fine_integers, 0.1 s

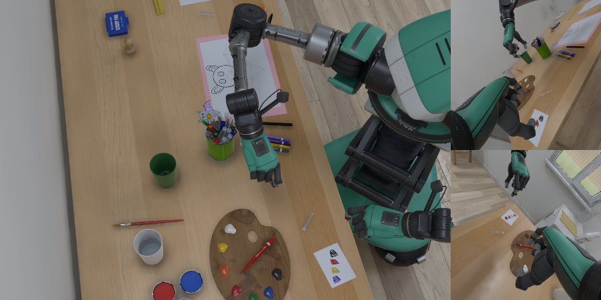R 508 -246 188, 0 0 -100, 49 87 0, 39, tips 15 10 114, 15 84 116, 6 44 74, -10 40 66, -21 39 59. L 488 29 153, 6 -25 -97, -25 93 -26, 39, tips 15 -10 116, 15 -84 117, 6 -43 74, -10 -40 66, -21 -39 60. Camera 1096 22 1496, -39 -26 -88, -55 84 0
50843,-24567,18785,7941,30360,62,3900,1520,999,11445,1481,8430,11579,625,4368,7409,-971,4043,6603,-2089,3943,5927,48769,2898,15348,-4049,30592,-4022,3923,1498,-952,11578,1493,-8439,11655,645,-4311,7369,-968,-4048,6569,-2146,-3949,5957

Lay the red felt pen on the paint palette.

50125,-25108,19142,8070,30357,53,4464,1520,499,12345,1481,8630,12379,625,4369,7419,-973,4045,6544,-2141,3940,5866,48810,2920,15306,-4052,30596,-4016,3904,1489,-943,11576,1493,-8393,11691,647,-4323,7348,-970,-4054,6518,-2090,-3957,5896
